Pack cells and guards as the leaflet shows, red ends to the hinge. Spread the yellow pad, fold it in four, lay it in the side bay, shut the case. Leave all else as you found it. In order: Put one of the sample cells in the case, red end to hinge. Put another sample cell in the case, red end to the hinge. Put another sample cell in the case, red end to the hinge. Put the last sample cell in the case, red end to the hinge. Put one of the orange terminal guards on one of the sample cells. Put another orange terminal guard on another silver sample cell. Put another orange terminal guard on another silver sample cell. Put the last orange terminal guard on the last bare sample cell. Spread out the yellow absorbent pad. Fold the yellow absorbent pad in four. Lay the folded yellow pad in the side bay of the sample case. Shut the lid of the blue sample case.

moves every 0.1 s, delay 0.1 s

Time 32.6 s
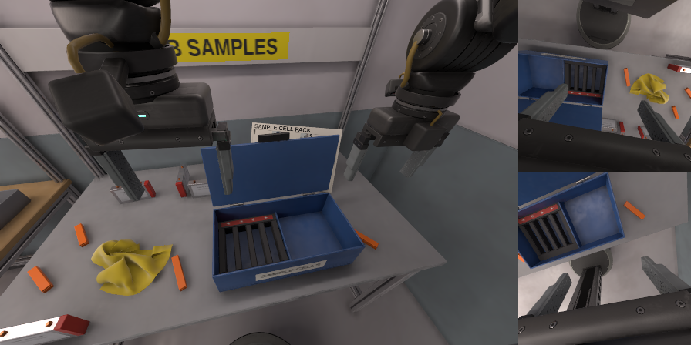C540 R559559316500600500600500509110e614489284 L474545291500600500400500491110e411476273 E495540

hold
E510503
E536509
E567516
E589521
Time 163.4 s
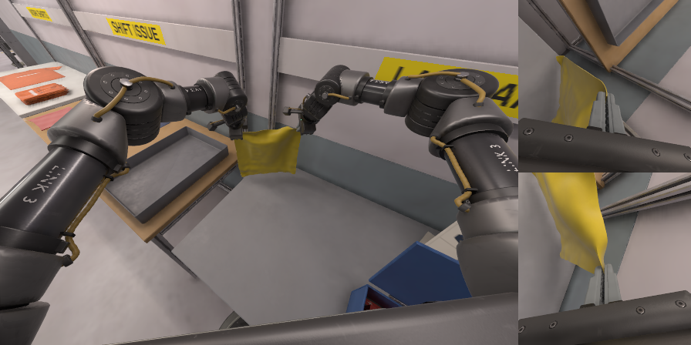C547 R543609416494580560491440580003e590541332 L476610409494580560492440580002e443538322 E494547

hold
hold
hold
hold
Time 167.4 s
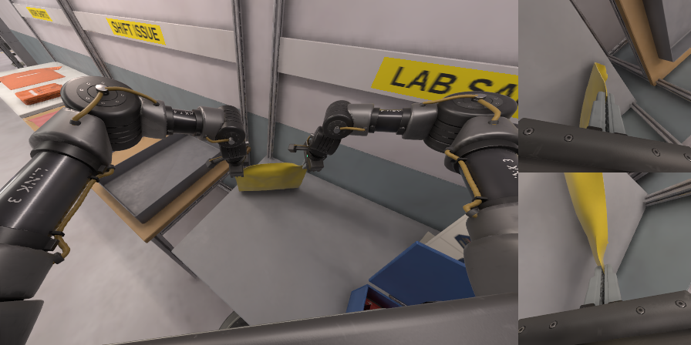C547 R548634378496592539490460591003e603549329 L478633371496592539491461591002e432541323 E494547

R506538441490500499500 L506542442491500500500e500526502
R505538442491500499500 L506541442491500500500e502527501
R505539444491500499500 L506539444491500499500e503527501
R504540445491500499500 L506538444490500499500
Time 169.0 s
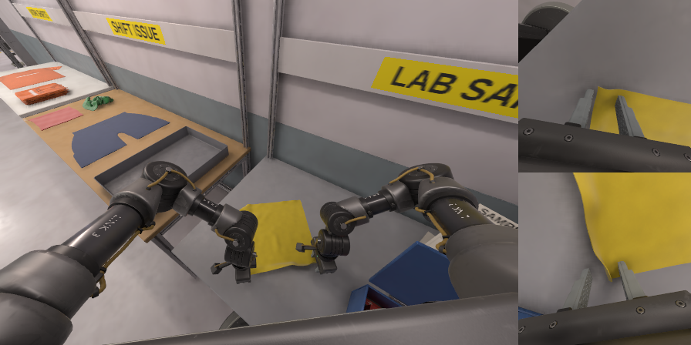C547 R555687301500600501489499599042e607589320 L486686294500600501490499599042e439587318 E494547

R502490489500500500506 L501490490500500500506
R501478494 L500477495
R501467501 L499467500
R501464506 L497465504
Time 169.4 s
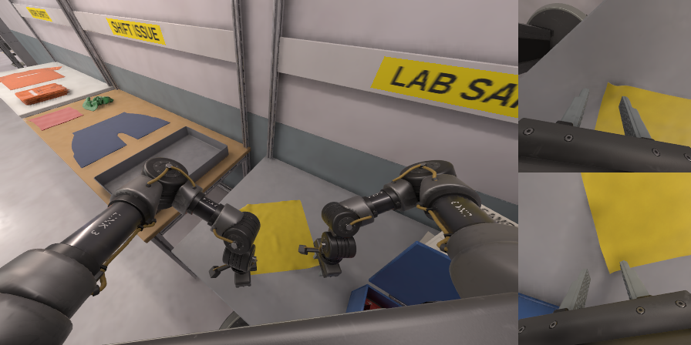C547 R556680298500600501489499599048e608587320 L486679291500600501490499599048e440585319 E494547

R501469507e497471511 L497470505
R500481504e496481508 L498482504
hold
hold
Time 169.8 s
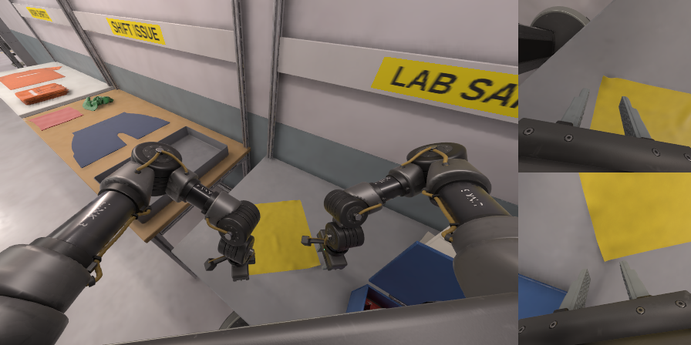C547 R556669300500600501489499599048e607576324 L486669293500600501490499599048e439575321 E494547

hold
R500511501 L501511500501500500500
R500523502501499500500 L502522500502500500500
R500531503502499500500 L503530500502500500500
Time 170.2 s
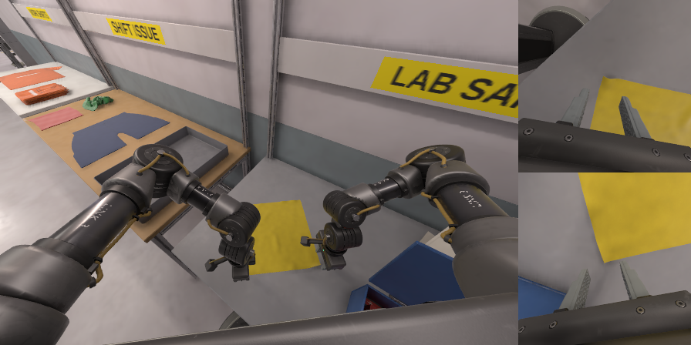C547 R556672300500600501489499599048e607577324 L486672293500600501490499599048e439576321 E494547

R500533503503499500500 L503533500502500501500e506523493
R501529501 L501529500e504520493
R501522500 L500521500501500500500e500514495
R501515499 L499513500
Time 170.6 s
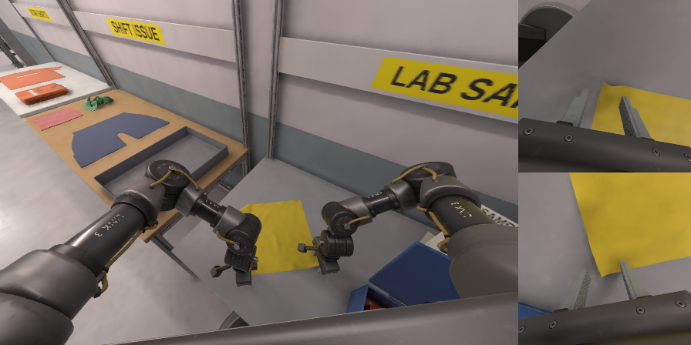C547 R556685301500600503488497599048e608587320 L486685293499600503490497599048e441586318 E494547

R500508499500500501491 L499508500500500499491
R499504502 L500504502
R499503504500500500481 L500501504500500500481
R499503508 L500500506
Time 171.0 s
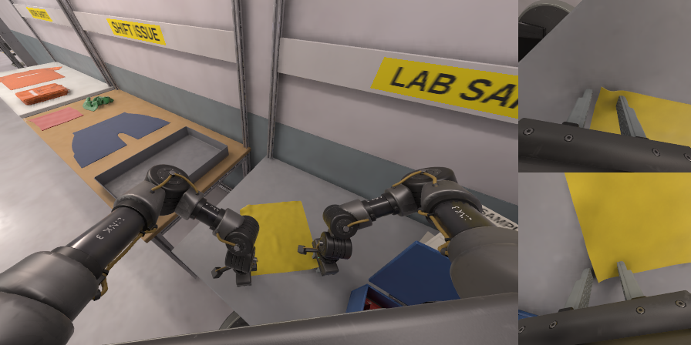C547 R557688302499600503488497599032e610590318 L487688294500600504490496599032e440589318 E494547

R499503507500500500490 L499500507500500500490
R499503507 L499500507
R499503505500500500490 L499500506500500500491
R499503507 L500500506
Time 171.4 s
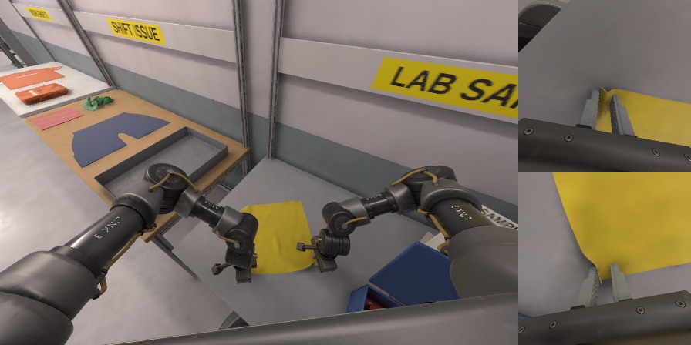C547 R556688304500600504488496599014e609589319 L486688296500600504490496599012e440588318 E494547

R499504507500500500495 L500501506500500500495
R499504507500501500495 L500500507500500500495
R500504506 L500500506
hold
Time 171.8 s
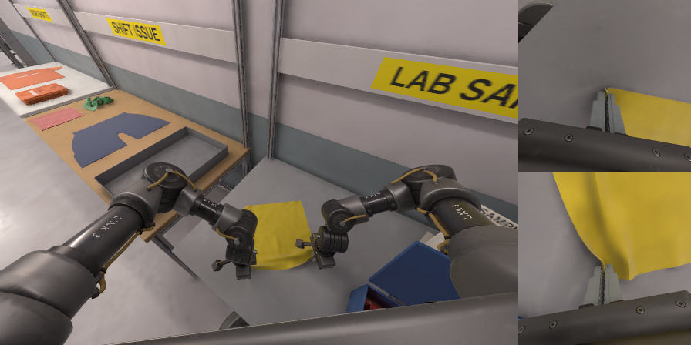C547 R556688307500600504489496599004e609589319 L486688298500600504490496599003e439588318 E494547

hold
R501504502
L500501501
hold
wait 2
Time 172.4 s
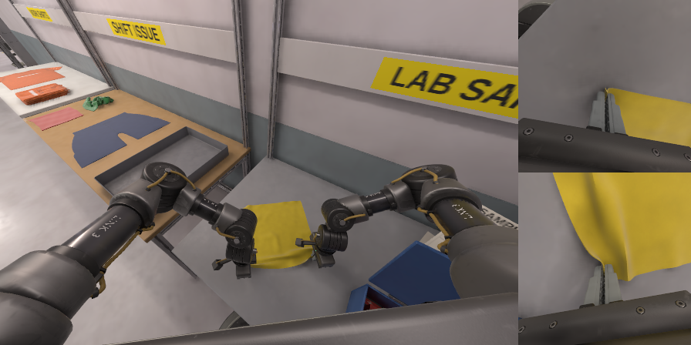C547 R556688307499600504489496599004e609589319 L486688299500600504490496599003e439588318 E494547

R500494509499500500500 L500490509
R499483518498500500500 L499479519499499500500
R497471528498500500495e496470513 L498469527497500500500
R495464534498500499500 L496466533497500500500
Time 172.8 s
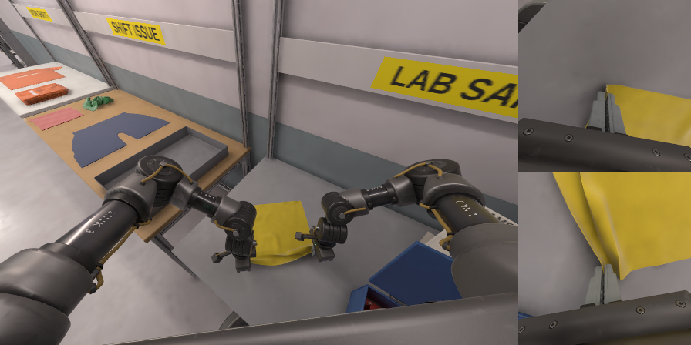C547 R555683312499600502489498599002e609585320 L486682304500600503489497599003e437583319 E494547

R494466541498500499500 L495468541e489466508
R495475546 L495476546499500500500e492473505
R496486552 L496485552e494481503
R495496553 L495495553e501488502
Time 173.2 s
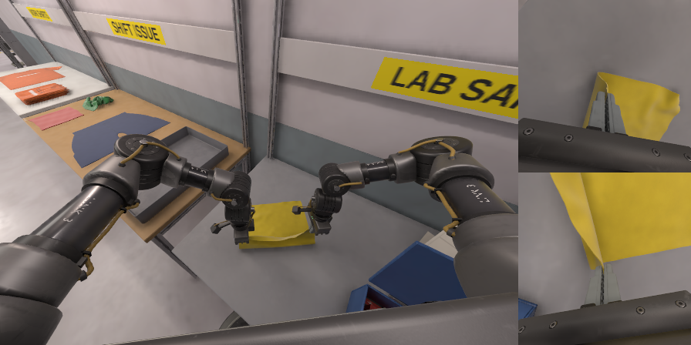C547 R553671331500600500489500599002e606573326 L484670322500600500489500599003e433570323 E494547

R495504551500499500500 L494504549
R496510547 L495511545500499500500
R497516542 L496518541
R497519539 L497520540
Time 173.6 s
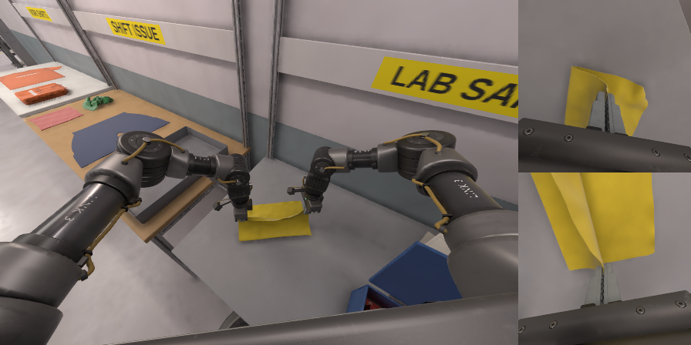C547 R551673352500600499488501599002e599571329 L482672343500600499489501599003e435568323 E494547

R497519534 L497519534
R498516527500499500500 L497515527501499500500
R498509516 L498509516
L498503505501500500500
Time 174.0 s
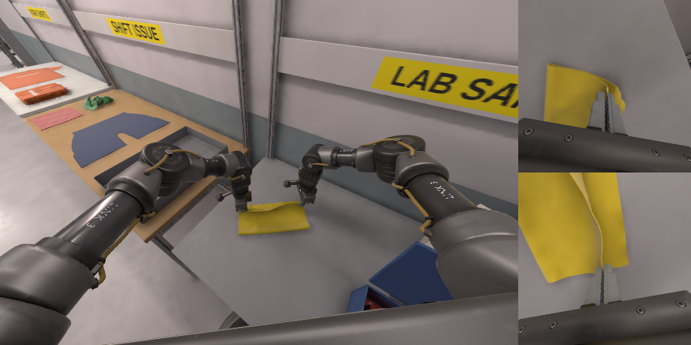C547 R550680365500600499487501599002e588576331 L480679356500600499488501599003e443575321 E494547

R500500499501500500500
hold
hold
hold
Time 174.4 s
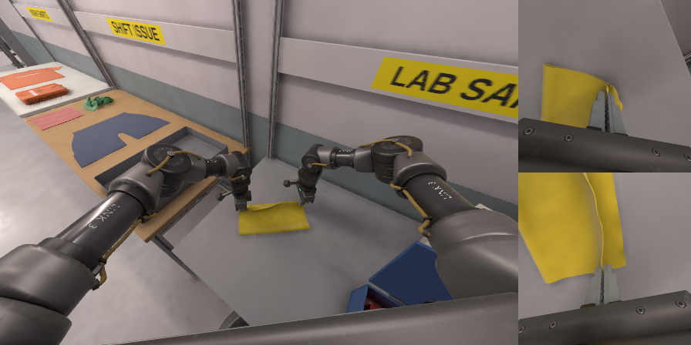C547 R550680366500600500487500599002e587577332 L480679357500600500488500599003e444576321 E494547

hold
hold
hold
R498507501500502500500 L498508506500502500500
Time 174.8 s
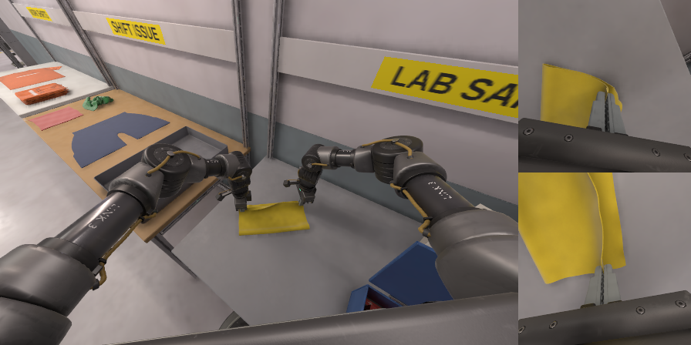C547 R550680366500600500487500599002e587577332 L480680357500600500488500599003e444576321 E494547

R497514502500504500540 L496516513500503500539
R497516504 L497516513500503499500
R498512506500502500500 L498512510e512517493
R499507505 L498507507
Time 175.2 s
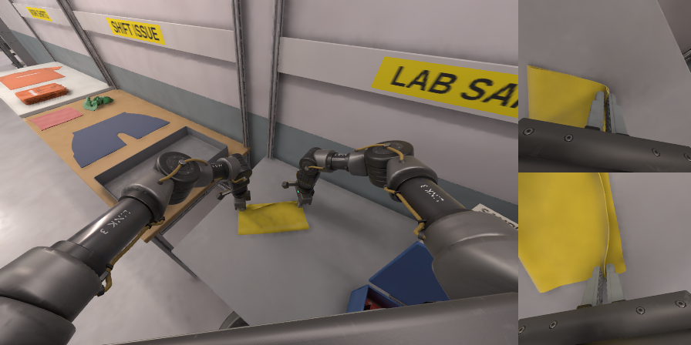C547 R549686367500600500491500600015e584580331 L479685361501600500492500600013e448580319 E494547

R499502505 L499503505
R500499505 L499500506
R500498506 L500499506
R500494509 L500494509
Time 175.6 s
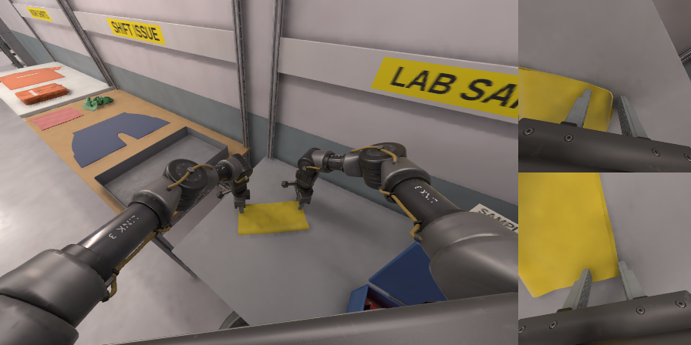C547 R549687369500600500492500600042e581582332 L478686364501600500492500600042e453585317 E494547

R500487510 L500487510
R500475505 L500475505
R501465498e514474504 L501465497
R501466494e515474503 L500464495
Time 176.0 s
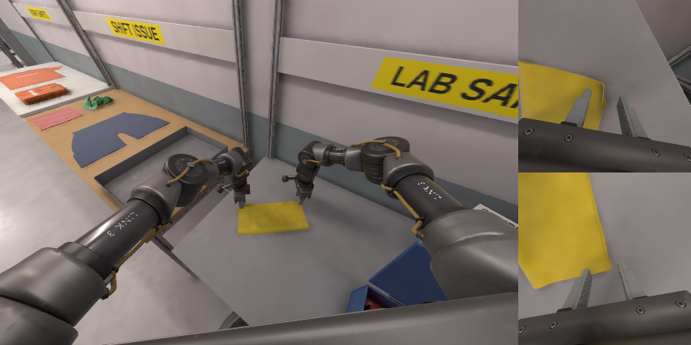C547 R549679372500600500492500600042e581578332 L478679366501600500492500600042e454581318 E494547

R500473493 L499471495
R500485496 L499484496
hold
hold
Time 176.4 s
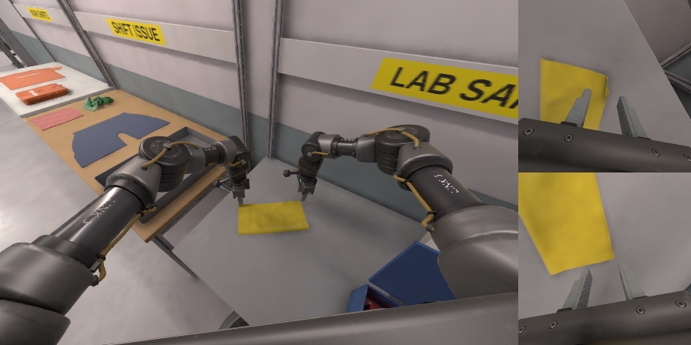C547 R549670370500600500492500600042e587570334 L478669365501600501492500600042e445571322 E494547

hold
R488499496500494500510 L490496502
R475498492500486500500 L478491504
R460497489500477499500 L463485508
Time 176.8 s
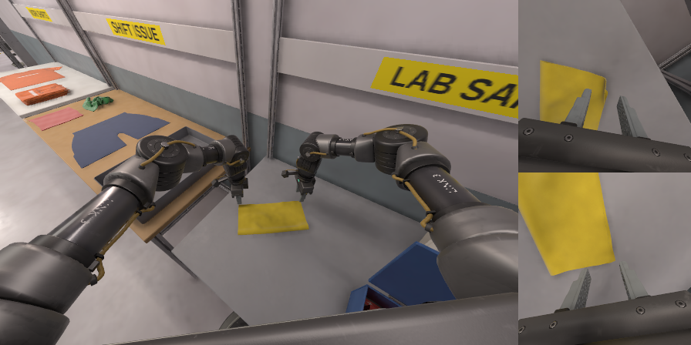C547 R545670369499600500485500599051e585570333 L475668366500600500492500600042e443571322 E494547

R450497488500470499500 L451481511500500500500
R442497485500465500500 L445479515
R442498483500465500500 L445479517
R443499483500465500500e451494501 L449479519
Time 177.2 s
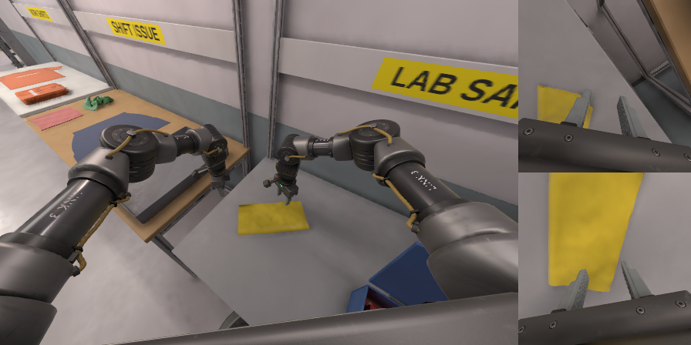C547 R524669363500600500443501582052e571568336 L455660371500600500492500600042e429565323 E494547

R442499484500465500500e446492498 L451479522
R441498485500465500500 L451481525
R441498485500465501500 L452484525
R442498485500465501500 L462488522e521509502
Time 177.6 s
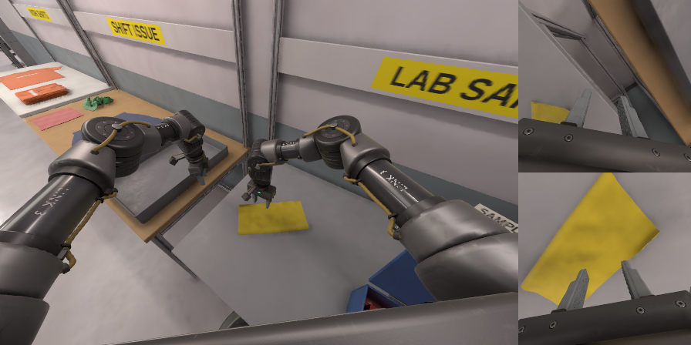C547 R499668356501600499410501543052e548566335 L434651380501600500492500600042e423560323 E494547

R446499485500467500500 L475491517e523513501
R459501488500475500500 L489494509
R474504492500484500500e474510488
R488504496500492501500 L500500501
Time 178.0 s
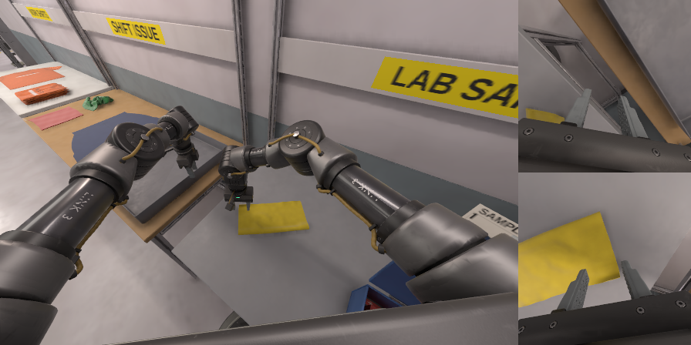C547 R479668351501600499400501501052e527565329 L424648386501600500492500600042e430564323 E494547

hold
R501500501
hold
hold
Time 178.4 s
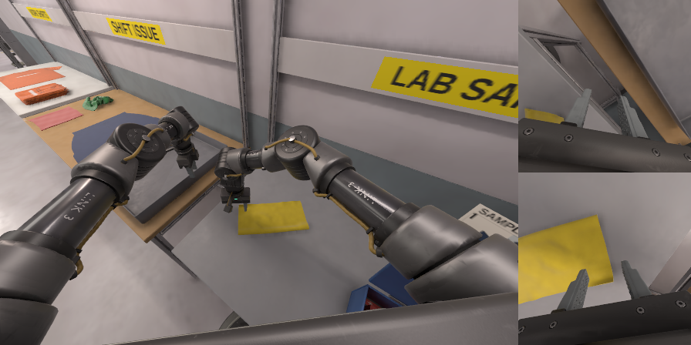C547 R477669350500600499400500496052e524568327 L424648386500600500492500600042e430564323 E494547

hold
R499510501501500498500
R500522501501500497500e486524489
R500530499500500496500
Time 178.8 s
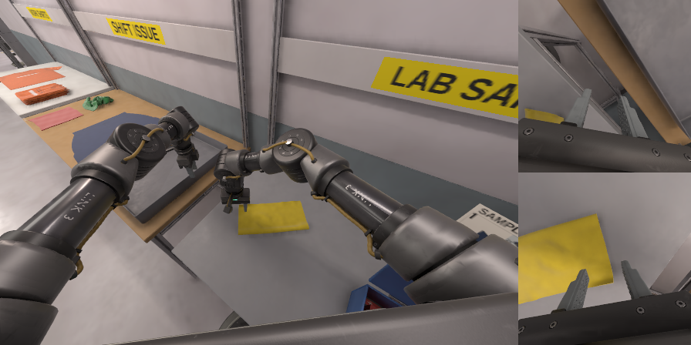C547 R477672351502600500400502496052e523569326 L424648386500600500492500600042e430564323 E494547

R501534499500500496500
R500529500e482529480
R500522500e489524484
R501514500e495513491
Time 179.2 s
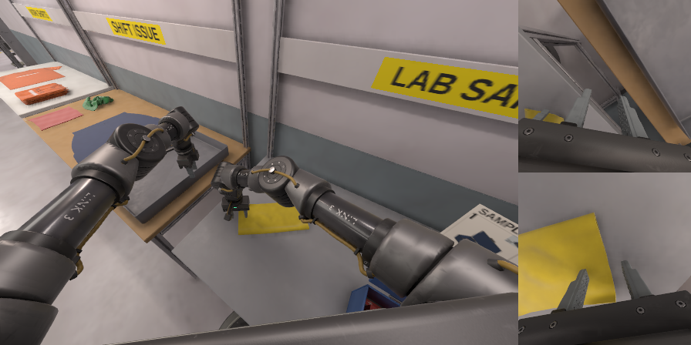C547 R477685350506600500400506497052e515582318 L424648386500600500492500600042e431564323 E494547

R503509500501500500490
R503505500
R504502500500500500479
R507502501
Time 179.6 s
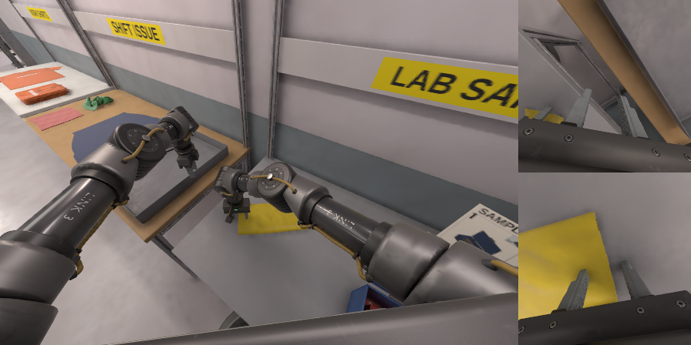C547 R477688350505600500400505496044e514586316 L424648386500600500492500600042e430564323 E494547

R508501501500500499484
R509501501
R507502500500500500490
R507502500
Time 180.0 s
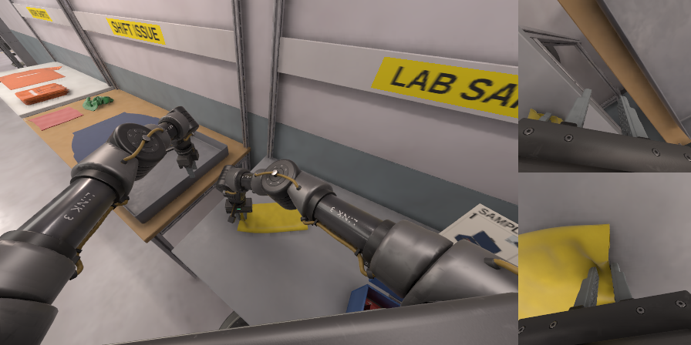C547 R480688351506600500400506496014e517585318 L424648386500600500492500600042e430564323 E494547

R506502500500500500494
R507502500500500500494
R506503499
R505503500
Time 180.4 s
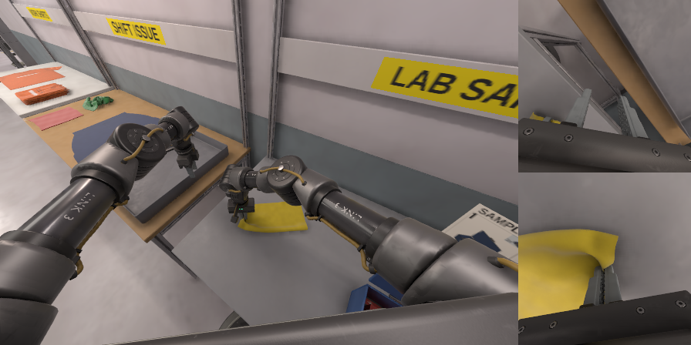C547 R483688351506600501400506496003e521584321 L424648387500600500492500600042e431564323 E494547

hold
hold
hold
hold
R509492501499500501500
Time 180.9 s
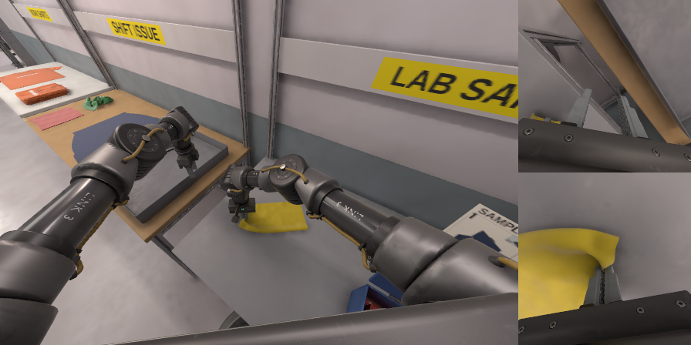C547 R483688351506600501400506496003e522584322 L424648387500600500492500600042e431564323 E494547

R517479502
R524465503500500502500
R526457502500500503500
R523460501500500503500
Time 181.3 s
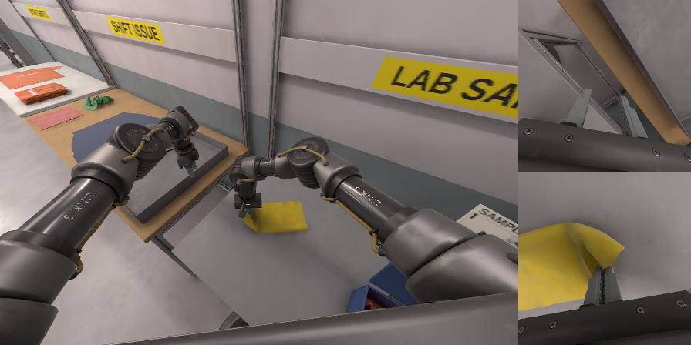C547 R491677351503600501400503496003e533577329 L424648386500600500492500600042e431564323 E494547

R518470500499500502500
R510483500
hold
hold
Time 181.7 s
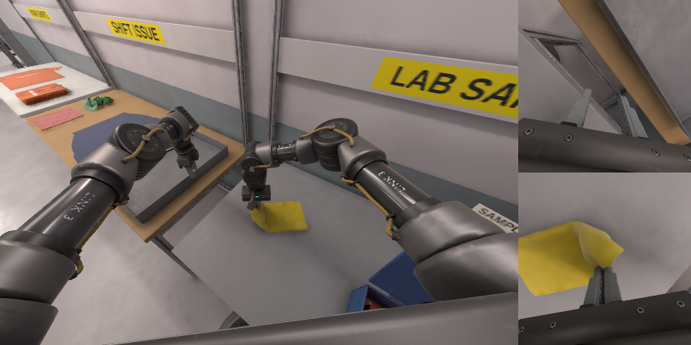C547 R497667352501600500400501496003e546567335 L424648386500600500492500600042e430564323 E494547

hold
R501500500
hold
R501500500
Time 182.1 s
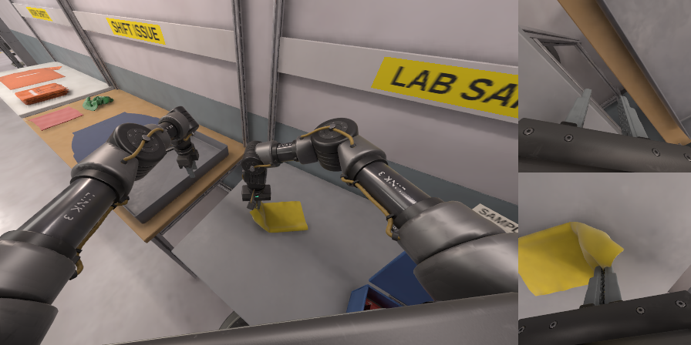C547 R497667352501600500400501496003e547567334 L424648386500600500492500600042e431564323 E494547

R501500500
hold
hold
R514496501
R529493502
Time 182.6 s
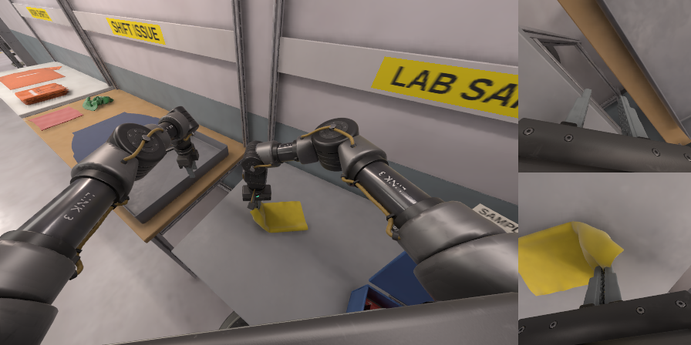C547 R498667352501600500400501496003e547567334 L424648386500600500492500600042e431564323 E494547

R542491504
R550492504
R552499504500499501500
R550508503
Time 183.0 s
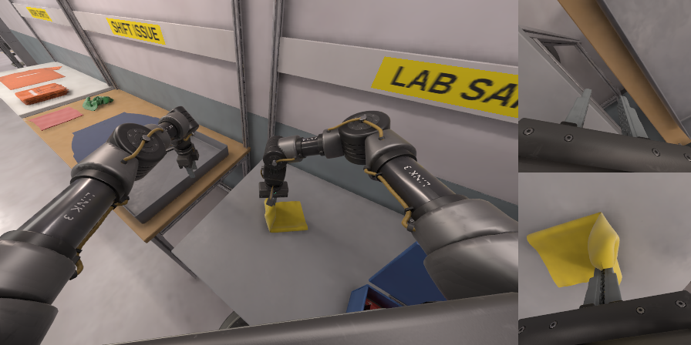C547 R516663354500600500400500496003e563563337 L424648386500600500492500600042e430564323 E494547

R544517503500498500500
R539523504500497500500
R535528503500497500500
R533529502500497500500e517513495
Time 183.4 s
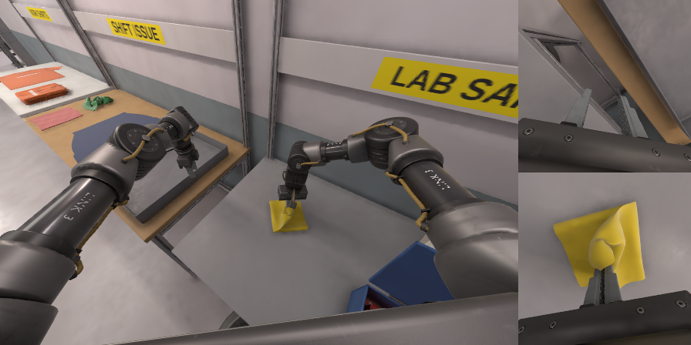C547 R535671355500600500400500492003e580566335 L424648386500600500492500600042e431564323 E494547

R527525502500497500500
R521521502
R515518501
R511514501501500500537
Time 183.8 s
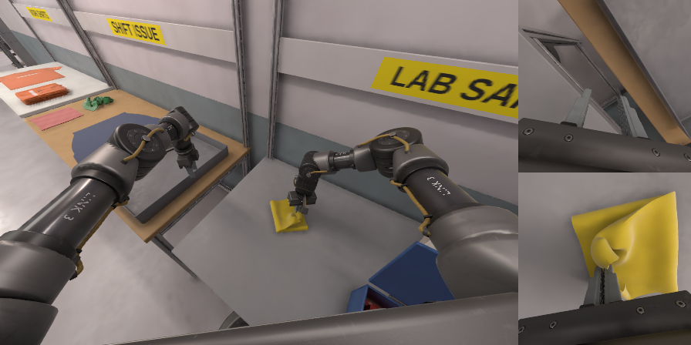C547 R546682356500600500401500489003e586572333 L424648386500600500492500600042e430564323 E494547

R508509500
R506504501
R505501500
R506499500
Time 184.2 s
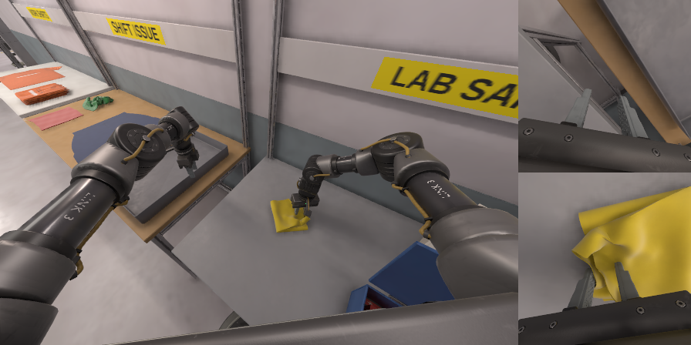C547 R549686357500600500401500489039e588575332 L424648386500600500492500600042e430564323 E494547

R509495501
R510488501500499500500
R503474499500498500500
R495462496500494500518
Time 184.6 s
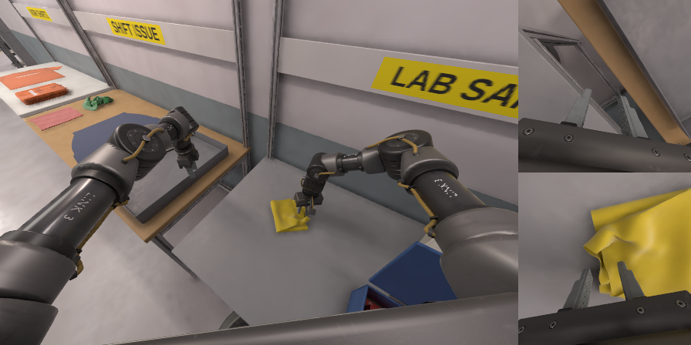C547 R553682357500600500401500488040e591573331 L424648386500600500492500600042e430564323 E494547

R488465490500479499500
R484474483499464499500
R485487480499457500500e495489503
R486494480499456500500e497496501
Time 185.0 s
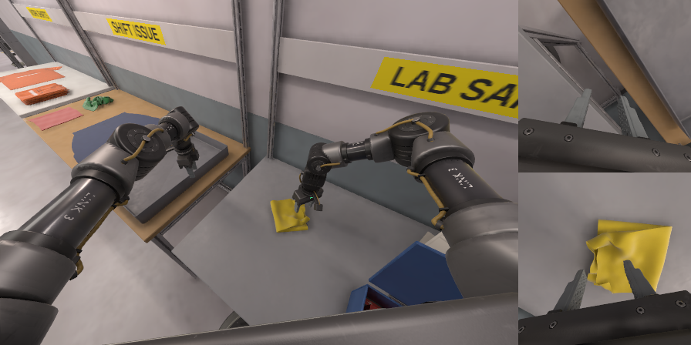C547 R548669352501600500412501453058e592562333 L424648386500600500492500600042e431564323 E494547

R488499479500456500500e494497502
R487499479500456500500e493499502 L501499500
R487499479500457500500e495504501
R487498480500457500500
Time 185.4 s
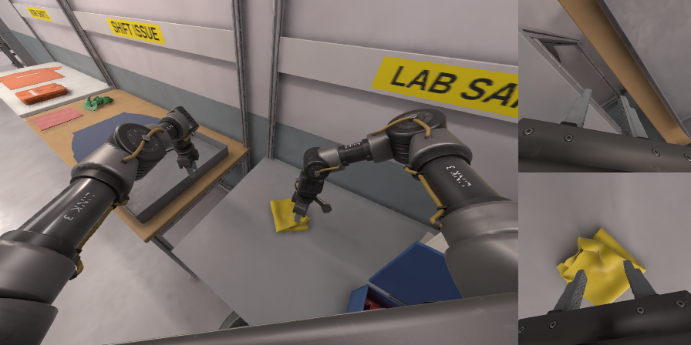C547 R542668343500600501459501409058e590561333 L424648386500600500492500600042e430564323 E494547

R489500483499464500500
R492501487499472500500
R496501493500484500500
R499500497
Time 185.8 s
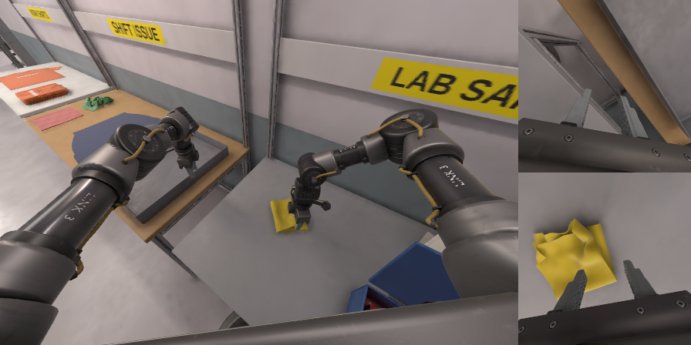C547 R538668336500600500507500400058e587561334 L424649386500600500492500600042e431564323 E494547

hold
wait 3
R499500500
hold
R499500500
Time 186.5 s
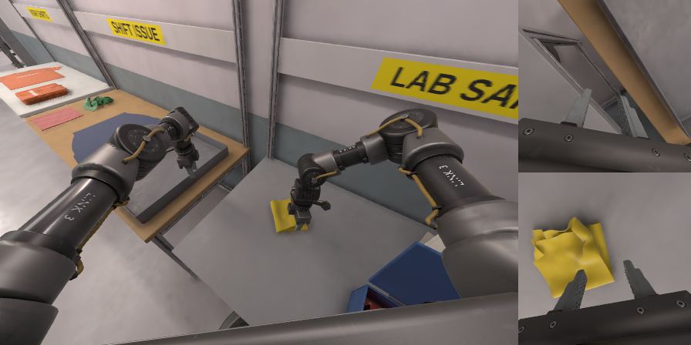C547 R538668336500600501508501400058e586561334 L424649386500600500492500600042e431564323 E494547

hold
hold
hold
R499510502501500500507
R498522504503499500500
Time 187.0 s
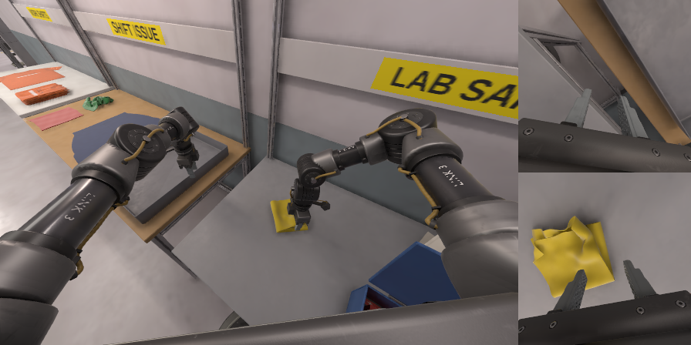C547 R538669336500600501508501400058e586561334 L424648386500600500492500600042e431564323 E494547

R498532504504499500500
R498535504504499500500e498535495
R498531502503500500500
R500523500
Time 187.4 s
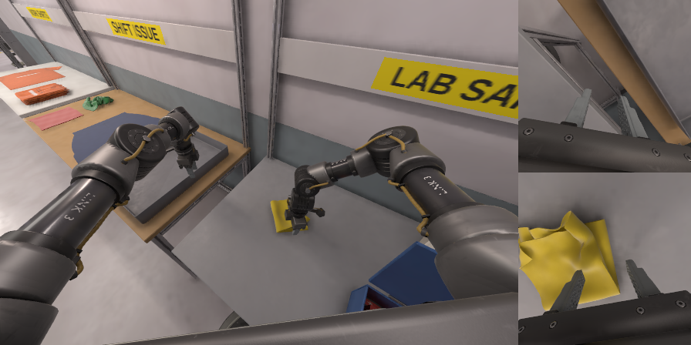C547 R537682338500600505509505401065e584571333 L424648386500600500492500600042e431564323 E494547

R500515500
R500509500500500500493
R500503503
R500501505
